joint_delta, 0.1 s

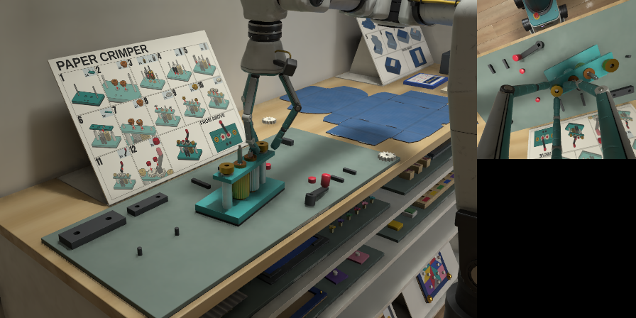R joints 90 30 -80 127 91 -99 53, 457 -10 109, 3 -1 -100, 73 69 1, 33, tips 0 -23 199, 20 11 199, -20 12 200. Torso joints 306. Base. Camera -152 692 485, 63 -66 -40, -72 -69 -1

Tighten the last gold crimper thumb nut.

R499498500498501498440501t500500501i500500500m500500499 B500500500
